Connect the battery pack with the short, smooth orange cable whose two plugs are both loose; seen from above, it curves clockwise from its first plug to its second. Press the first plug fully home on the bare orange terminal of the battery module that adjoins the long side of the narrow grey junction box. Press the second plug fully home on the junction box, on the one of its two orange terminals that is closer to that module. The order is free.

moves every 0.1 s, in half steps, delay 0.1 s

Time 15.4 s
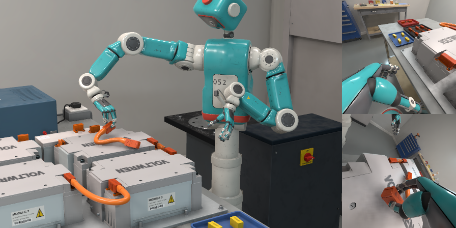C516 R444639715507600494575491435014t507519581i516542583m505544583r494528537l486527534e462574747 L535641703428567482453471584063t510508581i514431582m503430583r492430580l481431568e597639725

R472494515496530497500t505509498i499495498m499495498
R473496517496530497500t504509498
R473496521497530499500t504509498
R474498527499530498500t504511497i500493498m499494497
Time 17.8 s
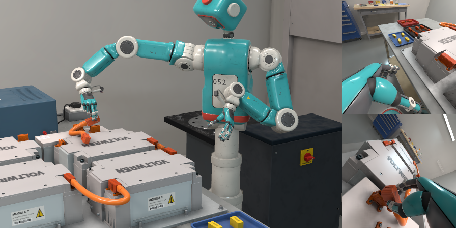C516 R428639735506599487542486411015t511518582i516543583m504543582r494528537l486527534e458579762 L535641703428567482453471584063t510508581i514431582m503430583r492430580l481431568e597639725

R508496498500478500500i499491497
R508494498500478500500t499512496i499492497
R507494501500480500500t498509498i499493498m500497499
R507496501500484500500t498507498i499494498m500498499
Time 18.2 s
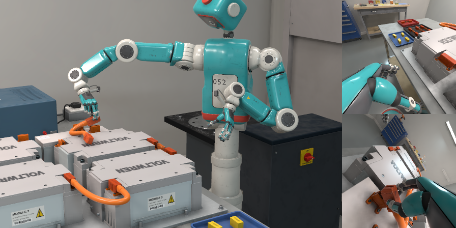C516 R428639734508599489555486418015t512519582i516544583m504543582r493529537l486527534e458582759 L535641703428567482453471584063t510508581i514431582m503430583r492430580l481431568e597639725

Rt498508498r500499501
Rt498508498
Rl500500501
Rt499511497i499492498m500497499
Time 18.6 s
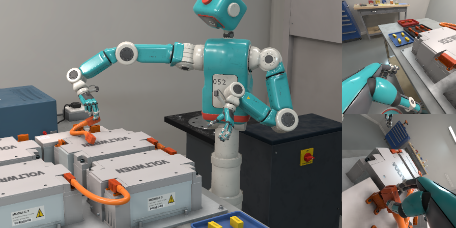C516 R428639734509599489559486421016t511518582i516544583m504543582r493528538l486527534e458584759 L535641703428567482453471584063t510508581i514431582m503430583r492430580l481431568e597639725

Rt499513496r500501499l501500500
Rl500500499
Rt499512497
Rt499511497
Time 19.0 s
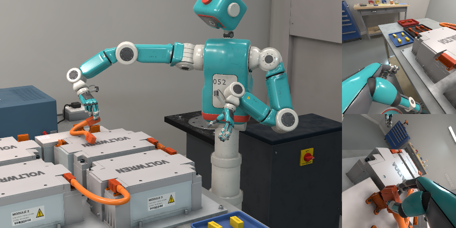C516 R428639734509599489559486421015t511518582i515544583m505543582r493528537l486527534e458584759 L535641703428567482453471584063t510508581i514431582m503430583r492430580l481431568e597639725

R505496502498496501500t499510497
R505498502495490498500t499509497i500493498
R510500502494488497500i500494498m499498499
R511498503495490496500t498508498r500499501l501500501e498524514 Le496500497
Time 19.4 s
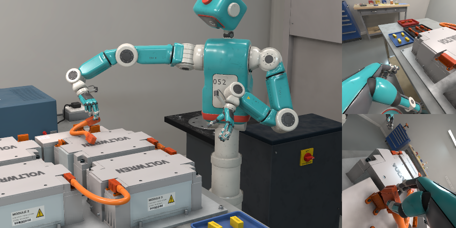C516 R428639734510599488563484424015t511518582i516544583m505543582r493529537l485527534e458586758 L535641703428567482453471584063t510508581i514431582m503430583r492430580l481431568e597639725

R508496503497492499500t499511497i499492498m500497499e500518518
Rt500514496i498490497m500495498l501500500
R506496503t501517495i498489497m500494498r500501499
R508498503l500500499
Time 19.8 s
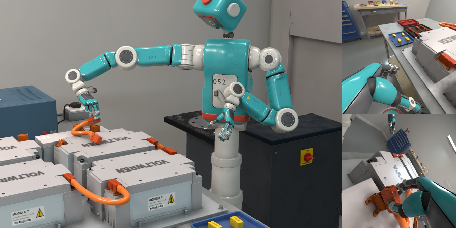C516 R429639734512598487566482427015t510518582i516544583m504543582r493528538l486527534e458590761 L535641703428567482453471584063t510508581i514431582m503430583r492430580l481431568e597639725

Rt501515495i499490497m500495498
R508498503t500512496i499492497m500496498
Rt500509498i499493498m500497499
Rt500507498i499494498m500498499
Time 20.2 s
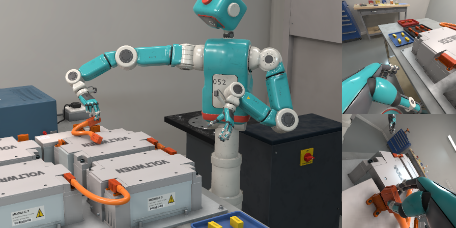C516 R429639735512598487566482427015t510518582i516544583m504543582r493529537l486527534e458589761 L535641703428567482453471584063t510508581i514431582m503430583r492430580l481431568e597639725

Rr500499501l500500501
Rt500508498i500493498
Rt500510497
Rt501514496i499491498m499496499
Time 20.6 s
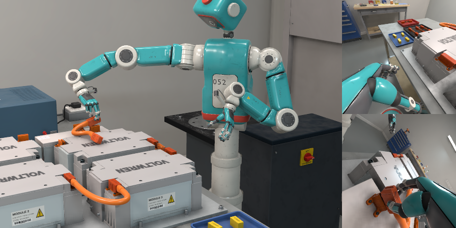C516 R429639735512598487566482427016t510518582i516544583m504543582r493528538l485527534e458589761 L535641703428567482453471584063t510508581i514431582m503430583r492430580l481431568e597639725

Rm499495498r500501499
Ri498491497l500500499
Rt501511497i499492498m500496499
Rt501510497i499493498m500497499
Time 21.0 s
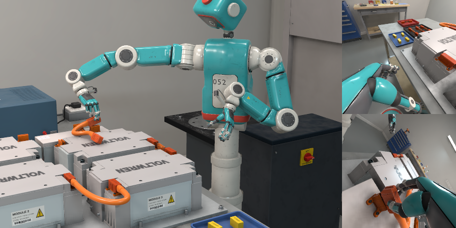C516 R429639735512598487566482427015t510518582i515544583m504543582r493528537l485527534e458589761 L535641703428567482453471584063t510508581i514431582m503430583r492430580l481431568e597639725

Rt501509498
Rt500508498i499494498m500498499
Rt500507498r500499501l501500501
hold
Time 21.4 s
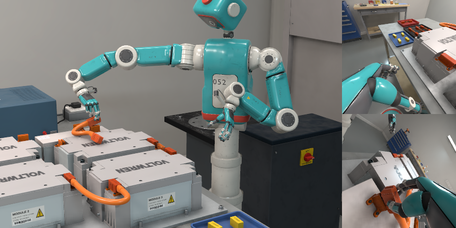C516 R429639735512598487566482427016t510518582i515544583m504543583r493529537l485527534e458589761 L535641703428567482453471584063t510508581i514431582m503430583r492430580l481431568e597639725

Rt500508498i500493498
Rt501512497i499491498m500496499
Rt501515495i499490497m500495498
Rr500501499l500500499
Rt501512496i499492497m500496498
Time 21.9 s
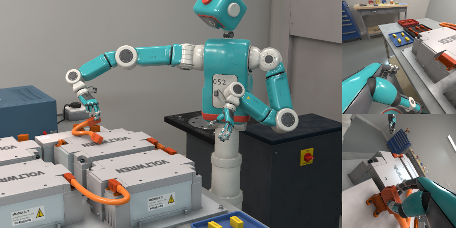C516 R429639735512598487566482427015t510518582i516544583m504543583r493528538l486527535e458589761 L535641703428567482453471584063t510508581i514431582m503430583r492430580l481431568e597639725

Rt501510497m500497499
Ri499493498
Rt501512497i499492498
R506498503496498502500t501514496i499490497m500495498
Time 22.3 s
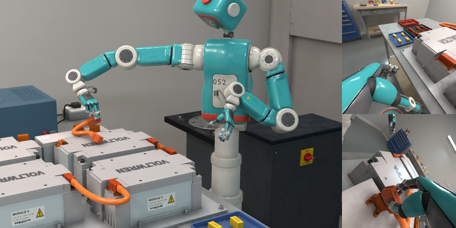C516 R429639735512598487566482427015t510518582i516544583m504543583r493529537l486527534e458589761 L535641703428567482453471584063t510508581i514431582m503430583r492430580l481431568e597639725

R506500503496498505500
R506502503495502507500t500513496
R508504503496504509500t500512497i498492498m500496499
R509506504496504509500t500511497m500497499
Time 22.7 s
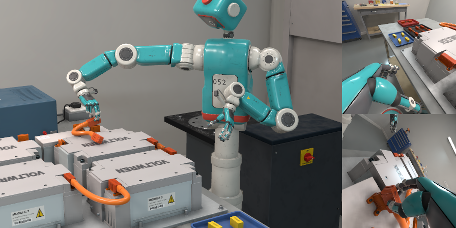C516 R429640735508598484566482427015t511518582i516544583m504543582r493529537l486527534e458588763 L535641703428567482453471584063t510508581i514431582m503430583r492430580l481431568e597639725

R511506503496504509500i498492497
R511506503496504509500t501510498i499493498
R509506504495504507500t501508498m500498499e504484503
R507506505495506507500l500500501e503486501
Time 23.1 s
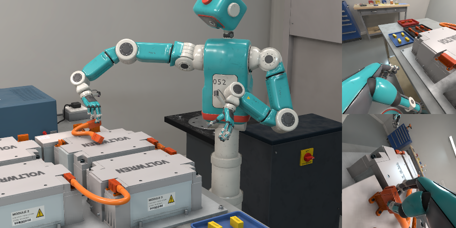C516 R430642735501598481565484426015t510518582i515543583m504543583r493529537l486527534e458584766 L535641703428567482453471584063t510508581i514431582m503430583r492430580l481431568e597639725

R507508505496506509500i500494498r500499501e501488497
R507506505497504506500t501507498
hold
R504498503499500503500t501509498i499493498
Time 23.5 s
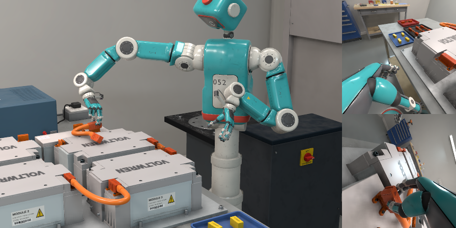C516 R430644735496597478563485424016t510518582i516544583m504543583r493528538l486527534e458582765 L535641703428567482453471584063t510508581i514431582m503430583r492430580l481431568e597639725

Rt501513497i499491498m500496499
Rt501515495i498490497m499495498r500501499
Rl500500499
Rt501511497i498492498m499496499
Ri499491497
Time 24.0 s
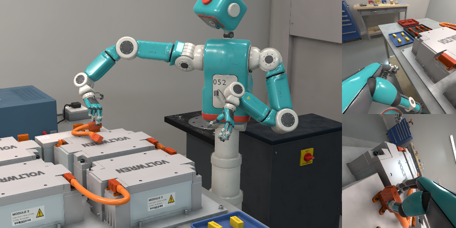C516 R430644735495597478563486424015t510519582i516544583m504543583r493528538l486527534e458581765 L535641703428567482453471584063t510508581i514431582m503430583r492430580l481431568e597639725

R505500502t502520492i499486495m500491497l500500501
R505504502t503526487i498483493m500488494
R504508503m500489495l501500500
R504508503t503525488e498510492
